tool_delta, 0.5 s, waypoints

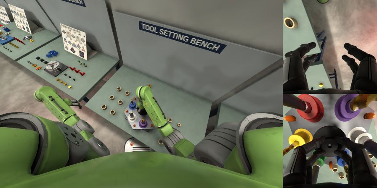R 16 723 278, 0 100 0, -87 0 -50, 21, tips 20 -18 145, 18 19 145, -18 17 145, -18 -18 145. L -534 710 260, 0 100 0, -71 0 -71, 71, tips 18 43 146, 18 -43 147, -18 -43 147, -18 43 147. Base. Head 0 60. Camera 871, 0 87 50, 100 0 0

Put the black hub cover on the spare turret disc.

R500501509500500500485t499519491i501471486m501474488r501528487 L500500500500500500501i500500500m500500500r500500500 B500500500
